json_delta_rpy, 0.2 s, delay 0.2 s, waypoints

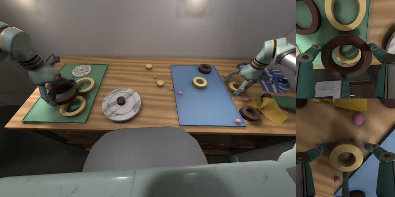R 509 -561 21, 0 0 -100, 9 100 0, 105, tips 0 -61 146, 53 30 147, -52 30 146. L 441 379 117, 0 0 -100, 35 -94 0, 118, tips 0 70 148, 57 -31 148, -58 -32 148. Base. Camera 98 -4 510, 58 -3 -81, -5 -100 0

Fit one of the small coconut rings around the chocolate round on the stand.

{"right": {"position": {"x": 0.1, "y": 0.1, "z": -0.1}, "rotation": {"roll": 0.0, "pitch": -0.2, "yaw": 0.5}, "grip": 0.58, "thumb": {"thumb_x": 0.0, "thumb_y": 15.0, "thumb_z": 0.0}, "index": {"index_x": -10.0, "index_y": -6.0, "index_z": 0.0}, "middle": {"middle_x": 11.0, "middle_y": -6.0, "middle_z": 0.0}}, "left": {"position": {"x": -0.1, "y": 0.6, "z": 0.1}, "rotation": {"roll": 0.3, "pitch": -0.1, "yaw": 0.0}, "grip": 0.72, "thumb": {"thumb_x": -2.0, "thumb_y": -17.0, "thumb_z": 1.9}, "index": {"index_x": -15.0, "index_y": 11.0, "index_z": 1.0}, "middle": {"middle_x": 18.0, "middle_y": 16.0, "middle_z": 1.0}}}
